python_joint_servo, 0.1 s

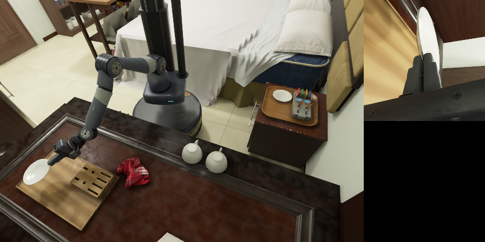R joints 26 65 61 -117 30 41, 703 -417 228, 56 -76 -32, 19 -26 95, 3. Torso joints 165. Base. Camera 1096 300 996, -65 -11 -75, -8 99 -8
arm.servo_j([0.446, 1.135, 1.059, -2.048, 0.523, 0.708])
arm.gripper.move(0.003)
torso.move(0.165)
base.move(0.000, 0.000, 0.000)

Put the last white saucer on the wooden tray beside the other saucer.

arm.servo_j([0.391, 1.052, 1.221, -2.204, 0.543, 0.865])
arm.gripper.move(0.000)
